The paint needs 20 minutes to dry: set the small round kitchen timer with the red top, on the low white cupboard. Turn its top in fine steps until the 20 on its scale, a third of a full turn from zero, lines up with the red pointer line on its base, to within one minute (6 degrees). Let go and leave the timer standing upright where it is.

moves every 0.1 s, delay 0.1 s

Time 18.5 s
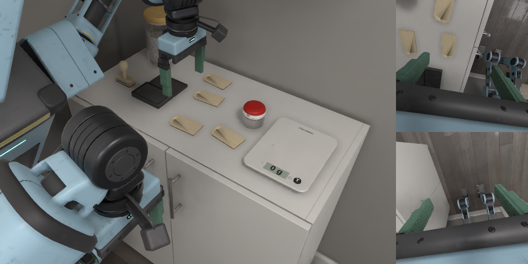C542 R475624318500600499441500420110e419601278 L492622427501600500440500420110e451576492

hold
L505501502500498500500
L514501506500496500496
L525503510500493500500
L533505513500490500497
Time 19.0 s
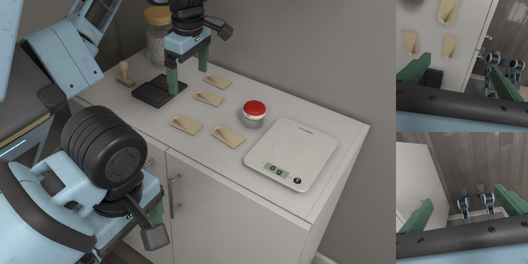C542 R475624318500600499441500420110e419601278 L498622429501600500445500416106e453576491

L539507515501488500500
L543509516501487500497
L544513517500486500500
L543516517500486500497
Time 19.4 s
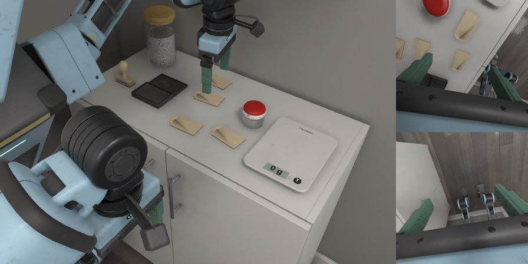C542 R475624318500600499441500420110e419601278 L516626436500600500463500407100e460578488

L542520516501486499500
L541524515501486499500
L535526513500487499500
L528526511500489499497e515509494
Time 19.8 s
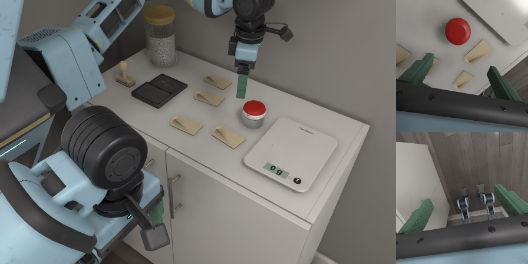C542 R475624318500600499441500420110e419601278 L533636442499600500482500402097e469583485

L519521508501492499500
L512515505500494499500
L507509502
L503504501500499500500
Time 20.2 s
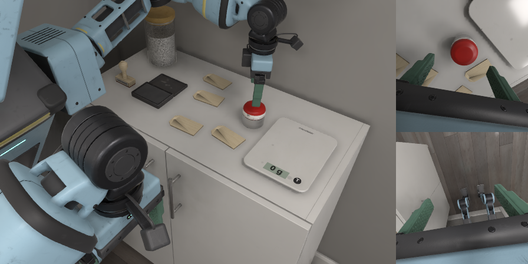C542 R475624318500600499441500420110e419601278 L539643445500600500492500400094e473585484

hold
hold
hold
L500501500500500500494
L500507498
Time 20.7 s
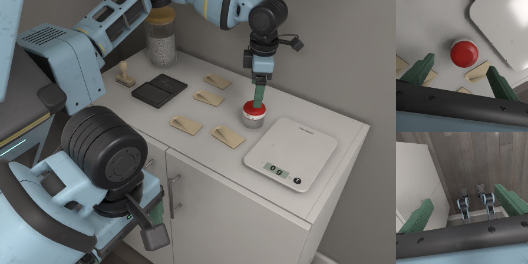C542 R475624318500600499441500420110e419601278 L540643445500600500492500400094e473585483

L500515497
L500520497
L500522498
L500520499
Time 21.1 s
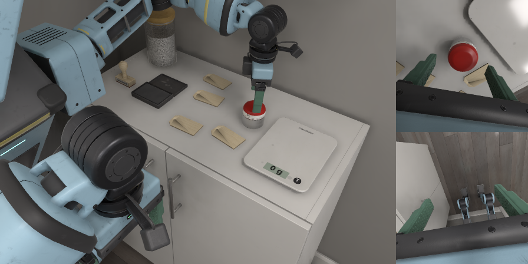C542 R475624318500600499441500420110e419601278 L540650444500600500492500400088e475589484

L500517500
L499512500
L500508500
L500503500
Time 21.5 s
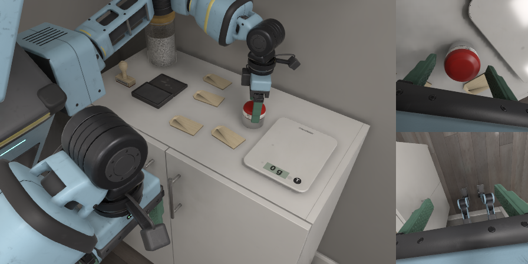C542 R475624318500600499441500420110e419601278 L540656443500600500492500400088e475591484

hold
hold
L500500500500500500460
L500500500500500500460
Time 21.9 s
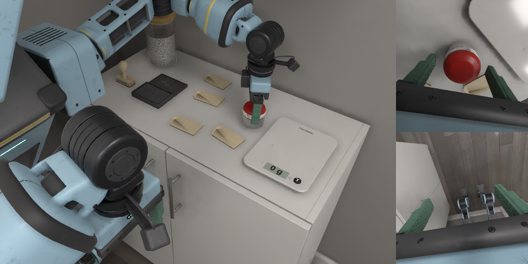C542 R475624318500600499441500420110e419601278 L540657443500600500492500400082e475591484

L500500500500500500460
L500500500500500500460
L500500500500500500490
L500500500500500500490
L500501500500500500490
L500504500
L500506500500501500500
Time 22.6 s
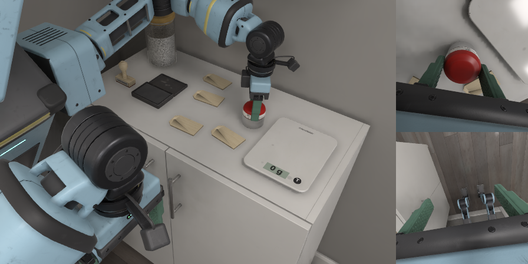C542 R475624318500600499441500420110e419601278 L540657443500600500492500400060e475591484

L500506500500504500500
L500506500500508500500
L500506500500511500500
L500506500500514500500
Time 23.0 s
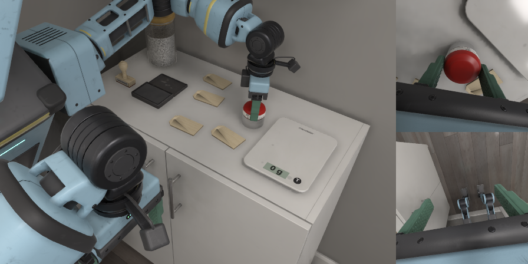C542 R475624318500600500441500420110e419601278 L540657443500600500482500402060e475592484

L500506500500517500500
L500506500500519500500
L500506500500519500500
L500506500500519500500
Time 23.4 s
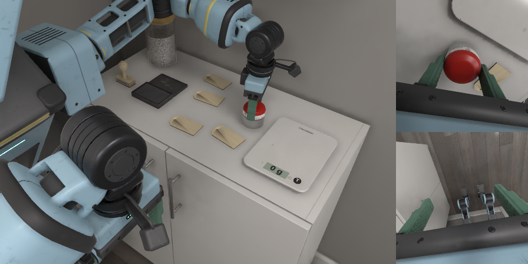C542 R475624318500600500441500420110e419601278 L540657443500600500457500410060e475594485

L500506499500519500500
L500506499500519501500
L500506499500519501500
L500506500499519500500
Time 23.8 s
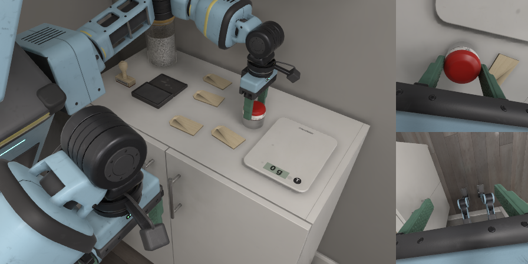C542 R475624318500600500441500420110e419601278 L540657443500600501434501425060e476595485

L500506500499519501500
L500506500500519501500
L500506500500519501500
L500506500500519501500
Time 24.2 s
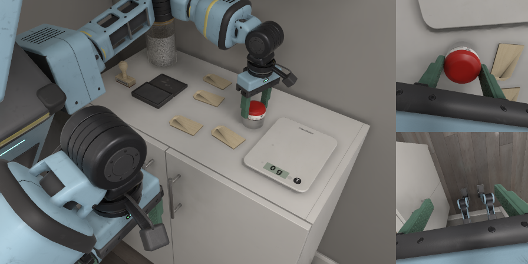C542 R475624318500600500441500420110e419601278 L540657443501600500416501446060e476597486

L500506500499519501500
L500506500500519501500
L500506499500519501500
L500506499499519501500
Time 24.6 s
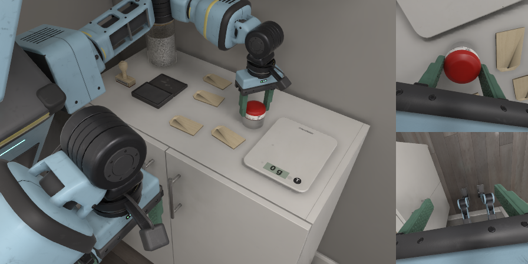C542 R475624318500600500441500420110e419601278 L540657444501600500404501472060e476598486

L499506499500519501500
L499506499500519501500
L500506499499519502500
L500506499500519502500
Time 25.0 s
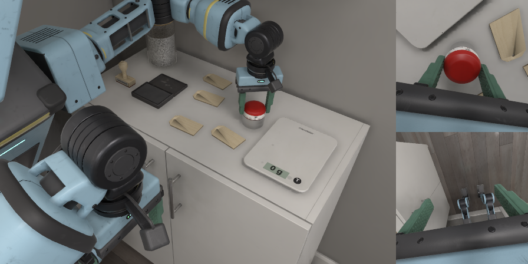C542 R475624318500600499441500420110e419601278 L540657444501600500400501499060e476599486

L499506499500519501500
L499506500499519501500
L499506500500519502500
L499506499500519502500
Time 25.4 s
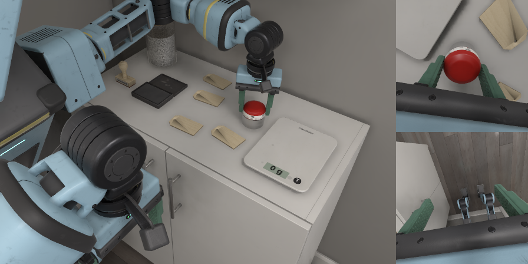C542 R475624318500600500441500420110e419601278 L540657443501600500404501527060e476600486

L499506499500519502500
L499506500500518501500
L499506500500516501500
L499506500500513502500
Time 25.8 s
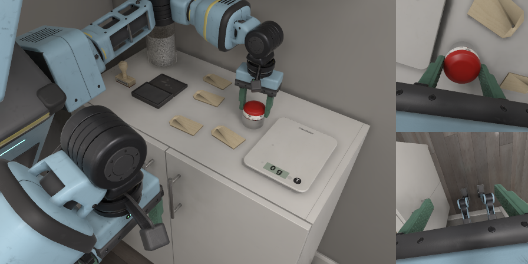C542 R475624318500600500441500420110e419601278 L540657443502600500414501551060e475600487

L499506500500509502500
L499506500500506501500
hold
hold
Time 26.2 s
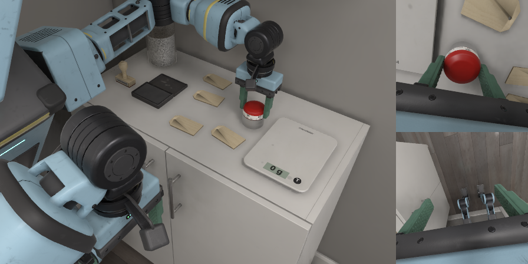C542 R475624318500600500441500420110e419601278 L540657443502600500419502559060e475600487

L499506500501498502500
L499506500501495502500
L499506500500494502500
L499506500500494501500
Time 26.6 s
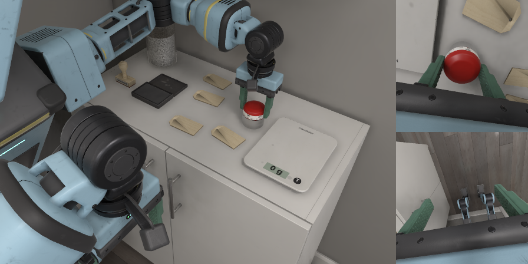C542 R475624318500600500441500420110e419601278 L540657443501600500416501554060e476601487

hold
hold
L499504500
L499501500500499502527
hold
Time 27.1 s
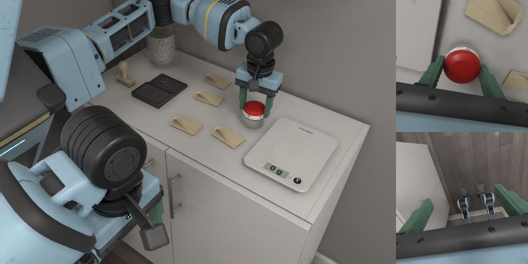C542 R475624318500600499441500420110e419601278 L540657443501600500414501551060e476600487

hold
hold
L500498500
L500493500e500495499
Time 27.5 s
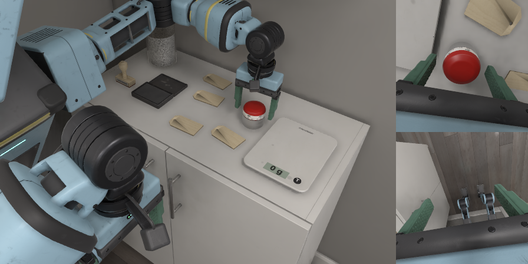C542 R475624318500600499441500420110e419601278 L540657443500600500414500551087e476601486

L500485500e499492499
L501476500e498491499
L501468500500500500507
L502460502
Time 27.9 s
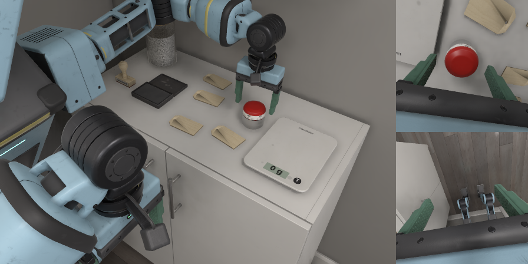C542 R475624318500600499441500420110e419601278 L540649443500600500414500551087e476597486

L504457505500500500507
L506463510
L507472513
L507482513
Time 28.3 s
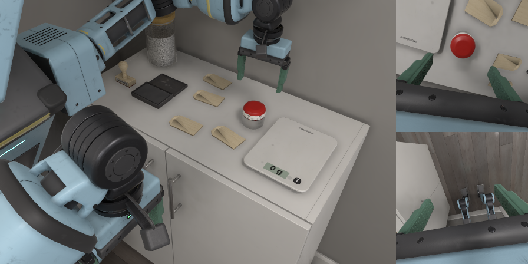C542 R475624318500600499441500420110e419601278 L541632446500600500414500551098e475590483

L506490510
L503496505
L501499502501500500505
hold
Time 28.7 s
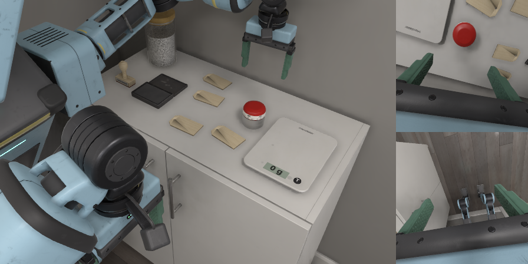C542 R475624318500600499441500420110e419601278 L543628450500600500414500551098e475588483

hold
L500500500500500500497
hold
hold
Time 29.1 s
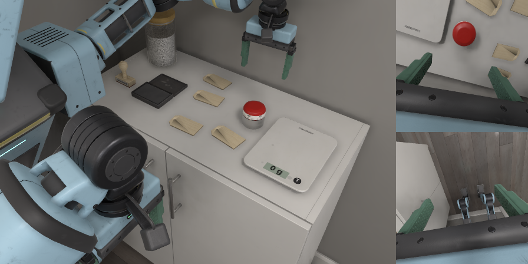C542 R475624318500600499441500420110e419601278 L543628450500600500414499551100e475588482

hold
hold
hold
hold
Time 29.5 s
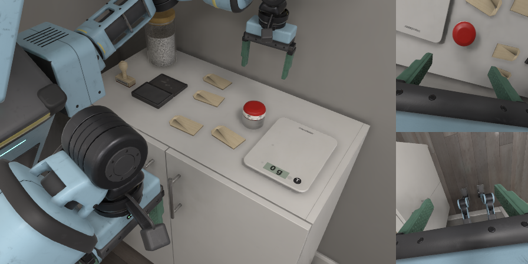C542 R475624318500600499441500420110e419601278 L543628450500600500414499551100e475588482

hold
hold
hold
hold
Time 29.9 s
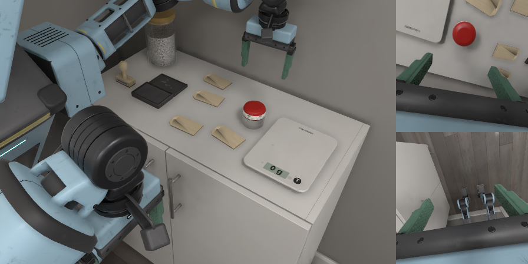C542 R475624318500600499441500420110e419601278 L543628450500600500414499551100e475588482

hold
hold
hold
hold
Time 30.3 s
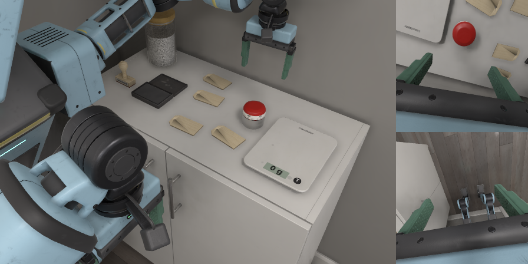C542 R475624318500600499441500420110e419601278 L543628450500600500414499551100e475588482

done
